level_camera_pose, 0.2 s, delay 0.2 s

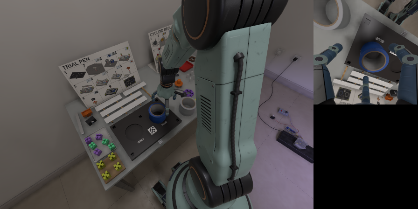R 45 577 438, 0 100 0, -81 0 -59, 121, tips 0 -69 147, 59 34 147, -59 34 147. Base. Camera 710, 0 80 60, 100 0 0
R511644360500600500419500441121t500500500i500500500m500500500 B500500500

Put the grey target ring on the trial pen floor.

R535644367500600499412500452122
